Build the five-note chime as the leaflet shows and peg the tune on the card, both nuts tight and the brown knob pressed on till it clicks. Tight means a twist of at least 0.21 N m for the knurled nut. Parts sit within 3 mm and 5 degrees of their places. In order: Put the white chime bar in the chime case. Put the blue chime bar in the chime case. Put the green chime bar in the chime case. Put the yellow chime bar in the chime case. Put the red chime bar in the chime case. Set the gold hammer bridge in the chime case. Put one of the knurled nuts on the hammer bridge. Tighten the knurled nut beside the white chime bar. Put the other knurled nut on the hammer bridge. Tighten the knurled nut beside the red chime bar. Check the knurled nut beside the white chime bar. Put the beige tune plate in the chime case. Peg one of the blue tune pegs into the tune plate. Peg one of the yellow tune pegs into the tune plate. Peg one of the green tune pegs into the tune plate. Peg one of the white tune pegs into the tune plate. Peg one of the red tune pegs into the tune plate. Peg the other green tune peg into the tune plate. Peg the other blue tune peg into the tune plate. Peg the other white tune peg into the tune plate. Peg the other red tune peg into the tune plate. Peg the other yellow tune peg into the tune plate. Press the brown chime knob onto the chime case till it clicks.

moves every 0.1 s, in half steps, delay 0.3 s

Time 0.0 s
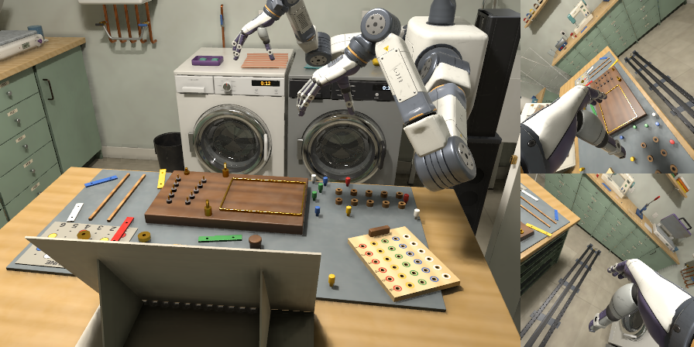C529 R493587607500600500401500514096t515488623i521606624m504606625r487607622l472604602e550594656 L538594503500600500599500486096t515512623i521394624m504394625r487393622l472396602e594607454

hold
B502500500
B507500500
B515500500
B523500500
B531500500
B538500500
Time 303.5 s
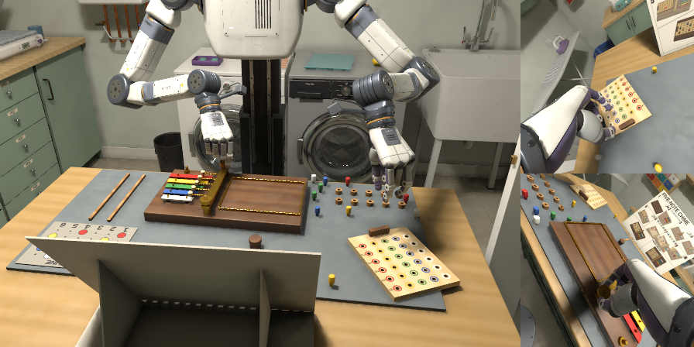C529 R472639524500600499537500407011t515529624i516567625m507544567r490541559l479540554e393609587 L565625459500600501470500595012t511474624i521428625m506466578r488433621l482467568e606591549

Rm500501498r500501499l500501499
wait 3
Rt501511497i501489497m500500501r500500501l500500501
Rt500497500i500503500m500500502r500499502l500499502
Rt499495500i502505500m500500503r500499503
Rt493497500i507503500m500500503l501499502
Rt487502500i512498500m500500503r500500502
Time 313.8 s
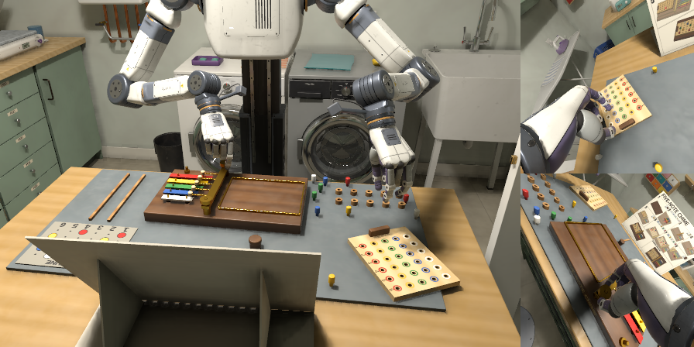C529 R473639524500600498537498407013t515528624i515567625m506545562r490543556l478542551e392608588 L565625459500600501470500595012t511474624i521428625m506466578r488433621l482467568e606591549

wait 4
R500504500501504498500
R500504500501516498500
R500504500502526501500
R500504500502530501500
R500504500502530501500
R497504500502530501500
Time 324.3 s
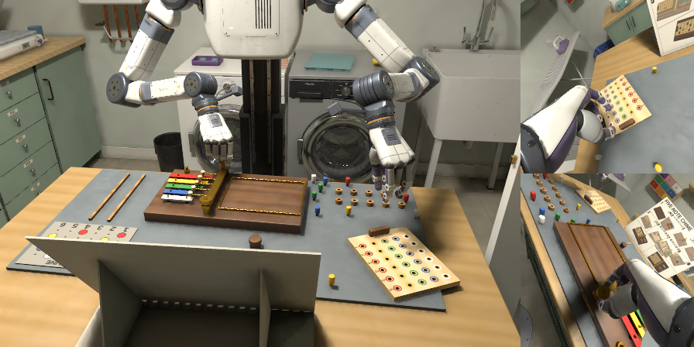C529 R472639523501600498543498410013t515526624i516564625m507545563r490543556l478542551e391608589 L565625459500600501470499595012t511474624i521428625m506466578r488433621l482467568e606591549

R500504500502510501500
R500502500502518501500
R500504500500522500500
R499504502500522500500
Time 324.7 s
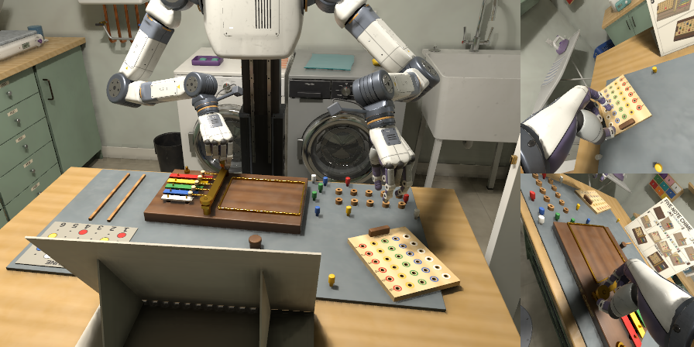C529 R472639523501600497542497409013t515526624i516564625m507545563r490543556l478542551e392608589 L565625459500600500470500595012t511474624i521428625m506466578r488433621l482467568e606591549

R499502502500522500500
R500502500502520501500
hold
Rt506516496r500501500
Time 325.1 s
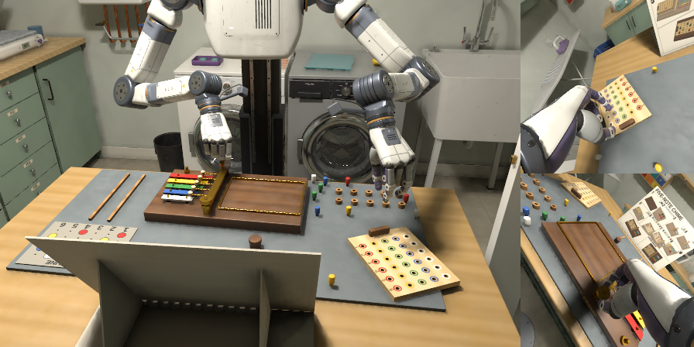C529 R472639523501600497529497404013t513526624i516564625m507545563r490543556l478542551e396611591 L565625459500600500470500595012t511474624i521428625m506466578r488433621l482467568e606591549

hold
hold
Rt505510498i501490497e515508518
Rt501502500i500498500
Rt500499500i500502500
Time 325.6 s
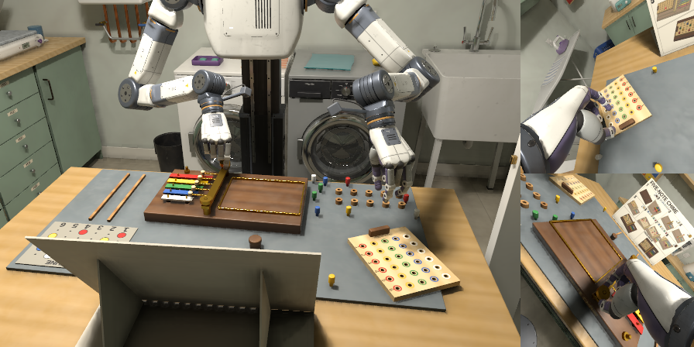C529 R472639523500600498523498403013t512526624i516563625m507545563r490543556l478542551e399613592 L565625459500600501470500595012t511474624i521428625m506466578r488433621l482467568e606591549

Rt500497500i500504500
R500504500t500495500i500507500m500500501r500499501l500500501
Rt502494500i499508500m500499505r500498503l500499503
Rt503498500i499509500m500498507r500497505
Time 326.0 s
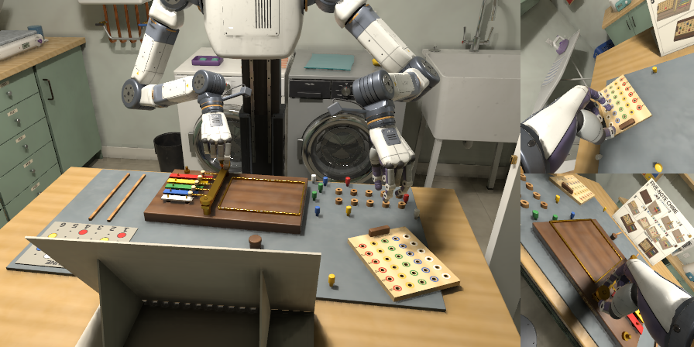C529 R472639523500600498523498403015t511525624i516565625m507545563r490543556l478542551e401613594 L565625459500600500470500595012t511474624i521428625m506466578r488433621l482467568e606591549

Ri499508500m500499507r500498506l501498505
Ri499506500m500500506r500500504l500500503
Rr500500502l500500503
Ri499502501m500500503r500500502l500500502
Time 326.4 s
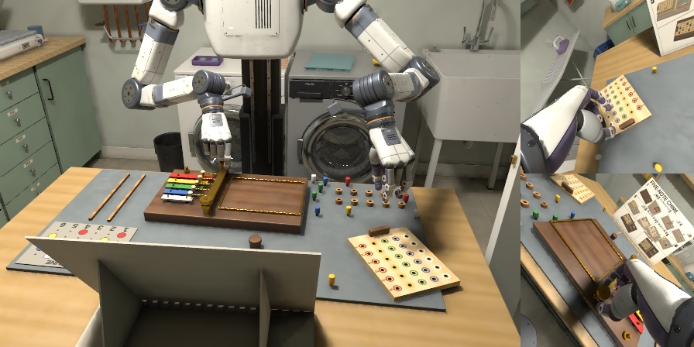C529 R472639523500600498523498403023t514520624i516572625m507543569r490541560l478540554e401614594 L565625459500600500470500595012t511474624i521428625m506466578r488433621l482467568e606591549

Ri499501501r500500502
Rr500500502l500500501
R498502499i499500500r500500502l500500501
Rl501499502
Ri499499500
hold
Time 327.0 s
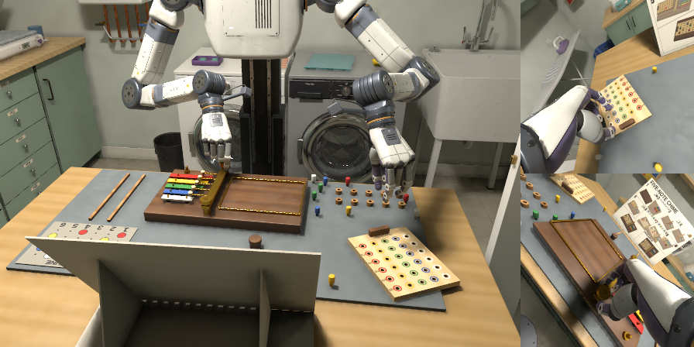C529 R472639523500600498523498403023t514521624i515575625m507543574r490540565l478540558e401614594 L565625459500600500470500595012t511474624i521428625m506466578r488433621l482467568e606591549

Ri500498500
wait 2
R500500500500500500500t500497500i500501500
R500498500
R500496500500494500500
R500496500500486500500t501499500
R500498500500476500500i501500500
R500498500502468501500
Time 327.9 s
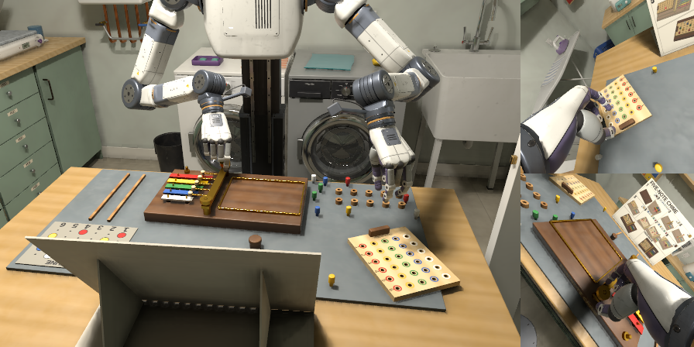C529 R472639523500600498523498403025t514519624i514575625m507543574r490540566l479539560e401614594 L565625459500600501470500595012t511474624i521428625m506466578r488433621l482467568e606591549

R500500500502464501500
R501500498503464500500
R501500498501464498500
R501498498500466500500
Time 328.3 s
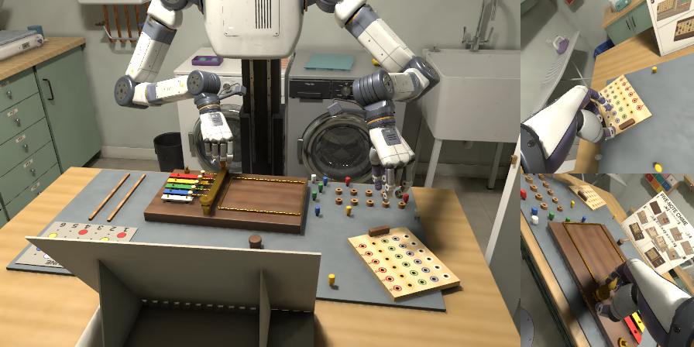C529 R472639523500600498537498407026t515518624i515575625m507543574r490540566l479539560e396611592 L565625459500600501470500595012t511474624i521428625m506466578r488433621l482467568e606591549

R500500500500464500500
R500500500503466500500
R500500500503468500500
R500500500500472500500
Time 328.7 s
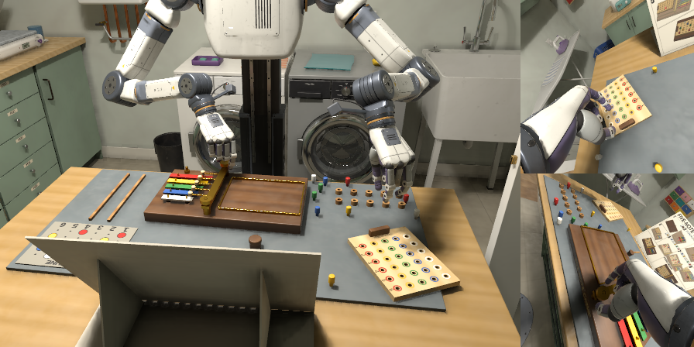C529 R473639523500600499561499421026t515518624i515575625m507543574r490540566l479539560e389606587 L565625459500600501470500595012t511474624i521428625m506466578r488433621l482467568e606591549

R500502500500480500500
R500500500500486500500
hold
hold
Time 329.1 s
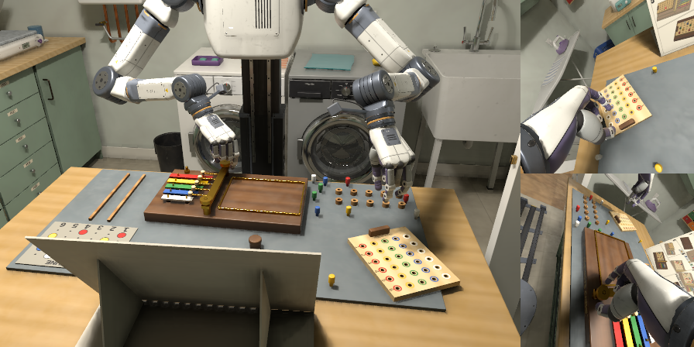C529 R472639523500600500575500434026t515518624i515575625m507543574r490540566l479539560e384601581 L565625459500600501470500595012t511474624i521428625m506466578r488433621l482467568e606591549

R501500498
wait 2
Rt500504500i500495500
R500500503500498500500
Rt500504500i500495500
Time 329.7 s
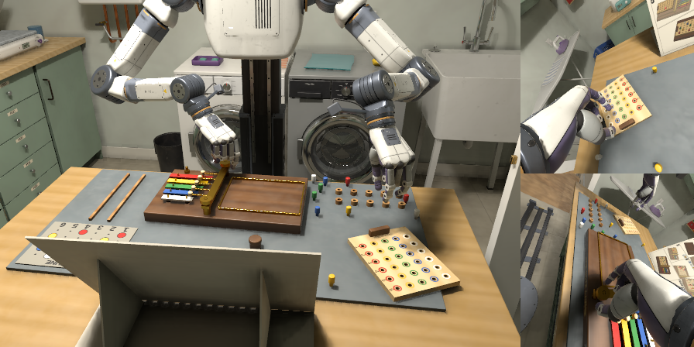C529 R473639523500600500579500439026t515518624i515575625m507543574r490540566l479539560e384600580 L565625459500600501470500595012t511474624i521428625m506466578r488433621l482467568e606591549

Rt500503500i500495500
Rt500503500i500495500
Rt500503500i500495500
Rt500503500i500495500
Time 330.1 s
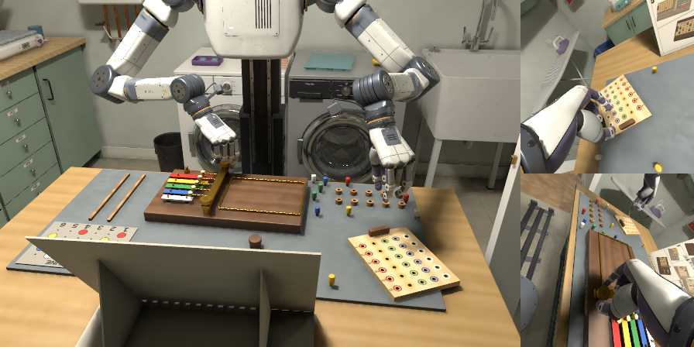C529 R473639523500600500580500440019t515522624i515570626m507543574r490540566l479539560e383600580 L565625459500600501470500595012t511474624i521428625m506466578r488433621l482467568e606591549

Rt500503500i500497500
Rt500504499i500494498
Rt501515496i502483494m500500498r500500498l500500498
Rt502526492i505473489m500500497r500500497l500500497
Rt503529489i506470487m500500497l501500497
Rt502529489m500500497r500500497l501501497
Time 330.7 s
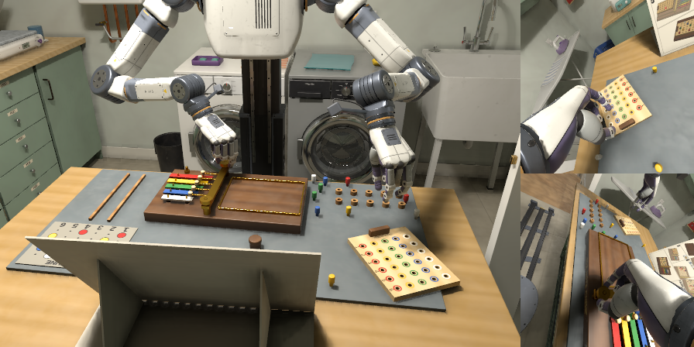C529 R473639523500600500580500440014t515525624i515565626m507543574r490540566l479539560e383600580 L565625459500600501470500595012t511474624i521428625m506466578r488433621l482467568e606591549

Rm500500497r500500497
Rm500500497l500500498
Rm500500497r500500497l500500498
hold
